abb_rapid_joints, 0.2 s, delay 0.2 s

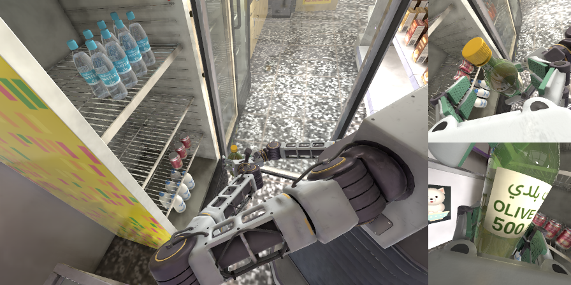R joints 20 -6 -46 54 114 -42 68, 493 274 837, 13 99 -8, 99 -13 0, 70. L joints 33 81 -79 134 -14 -43 -103, 472 265 936, 79 -17 -59, -33 -93 -18, 108. Torso joints 455. Camera -35 524 1731, 62 -21 -75, -46 -88 -14
T_ROB_R: MoveAbsJ [19.9,-5.8,-45.7,53.8,114.1,-42.0,68.0], vmax, fine, tool0;
T_ROB_R: g_MoveTo 69.7;
T_ROB_L: MoveAbsJ [33.3,81.0,-79.3,133.6,-13.8,-43.2,-103.1], vmax, fine, tool0;
T_ROB_L: g_MoveTo 107.8;
Set_torso [455.1];

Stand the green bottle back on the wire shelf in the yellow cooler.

T_ROB_R: MoveAbsJ [19.9,-5.7,-45.7,54.0,114.0,-41.9,68.2], vmax, fine, tool0;
T_ROB_R: g_MoveTo 57.7;
T_ROB_L: MoveAbsJ [25.6,80.5,-78.2,128.0,-46.4,-38.5,-71.0], vmax, fine, tool0;
T_ROB_L: g_MoveTo 108.3;
